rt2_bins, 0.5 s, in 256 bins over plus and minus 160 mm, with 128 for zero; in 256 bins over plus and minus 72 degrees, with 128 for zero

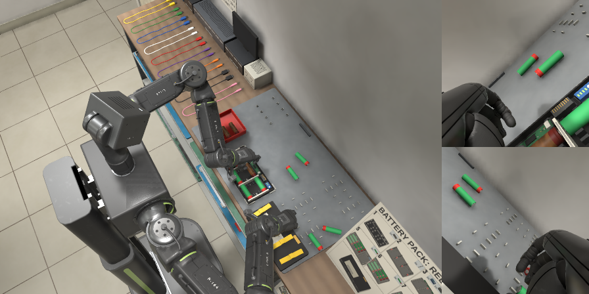R 431 -267 102, 10 1 -99, 99 11 10, 16, tips 13 19 91, 14 59 91, 5 37 62, -9 34 56, -18 33 50. L 461 5 54, 18 0 -98, -98 -2 -18, 14, tips 14 -20 91, 14 -57 92, 5 -36 62, -8 -34 56, -18 -33 50. Base. Camera 103 -617 1370, 19 49 -85, 88 -47 -7

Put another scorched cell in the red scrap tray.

0 128 128 128 128 128 128 205 128 128 128 128 128 128 128 128 128 128 128 128 128 128 128 128 128 124 128 128 128 218 128 127 128 128 128 128 128 128 128 128 128 127 128 129 128 128 128 128
